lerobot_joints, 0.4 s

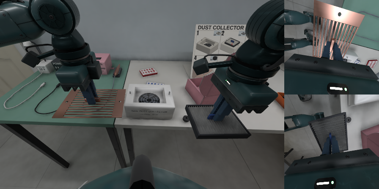R joints 107 58 -80 132 -66 102 -13, 303 -200 155, -1 0 -100, 100 1 -1, 5. L joints 108 44 -84 119 110 -100 -13, 361 149 161, 0 0 -100, 100 1 0, 11. Torso joints 245. Base. Head 0 42. Camera 113 0 399, 74 0 -67, 0 -100 0
{"right_j1.pos": 106.6, "right_j2.pos": 57.8, "right_j3.pos": -79.6, "right_j4.pos": 132.2, "right_j5.pos": -66.4, "right_j6.pos": 101.9, "right_j7.pos": -12.8, "right_grip.pos": 4, "left_j1.pos": 107.7, "left_j2.pos": 44.3, "left_j3.pos": -84.2, "left_j4.pos": 118.7, "left_j5.pos": 110.0, "left_j6.pos": -99.6, "left_j7.pos": -12.9, "left_grip.pos": 10, "t1.pos": 244.5, "forward.pos": 0.0, "left.pos": 0.0, "turn_left.pos": 0.0, "pan.pos": 0.0, "tilt.pos": 42.1}

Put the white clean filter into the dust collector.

{"right_j1.pos": 106.6, "right_j2.pos": 57.9, "right_j3.pos": -79.6, "right_j4.pos": 132.2, "right_j5.pos": -66.4, "right_j6.pos": 101.9, "right_j7.pos": -12.8, "right_grip.pos": 0, "left_j1.pos": 107.7, "left_j2.pos": 44.2, "left_j3.pos": -84.2, "left_j4.pos": 118.7, "left_j5.pos": 110.1, "left_j6.pos": -99.6, "left_j7.pos": -12.8, "left_grip.pos": 0, "t1.pos": 244.6, "forward.pos": 6.4, "left.pos": 34.1, "turn_left.pos": -1.4, "pan.pos": 0.1, "tilt.pos": 42.1}
